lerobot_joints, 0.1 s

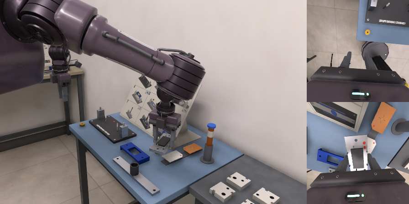R joints 43 57 -59 88 -78 -23 111, 453 -332 78, 1 0 -100, 2 -100 0, 57. L joints 103 37 -127 102 -59 4 128, 466 191 152, 0 0 -100, -41 -91 0, 40. Torso joints 888. Base. Camera -319 -656 565, 84 41 -36, 45 -89 4
{"right_j1.pos": 43.2, "right_j2.pos": 56.9, "right_j3.pos": -58.6, "right_j4.pos": 88.2, "right_j5.pos": -78.3, "right_j6.pos": -23.4, "right_j7.pos": 110.8, "right_grip.pos": 52, "left_j1.pos": 102.7, "left_j2.pos": 36.6, "left_j3.pos": -127.4, "left_j4.pos": 101.5, "left_j5.pos": -59.0, "left_j6.pos": 4.2, "left_j7.pos": 128.2, "left_grip.pos": 36, "t1.pos": 888.3, "forward.pos": 0.0, "left.pos": 0.0, "turn_left.pos": 0.0}

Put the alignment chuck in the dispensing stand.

{"right_j1.pos": 56.0, "right_j2.pos": 51.2, "right_j3.pos": -72.5, "right_j4.pos": 88.6, "right_j5.pos": -78.8, "right_j6.pos": -20.5, "right_j7.pos": 106.6, "right_grip.pos": 43, "left_j1.pos": 102.6, "left_j2.pos": 36.7, "left_j3.pos": -127.4, "left_j4.pos": 101.6, "left_j5.pos": -58.9, "left_j6.pos": 4.0, "left_j7.pos": 128.2, "left_grip.pos": 36, "t1.pos": 889.5, "forward.pos": 0.1, "left.pos": 0.0, "turn_left.pos": 0.0}
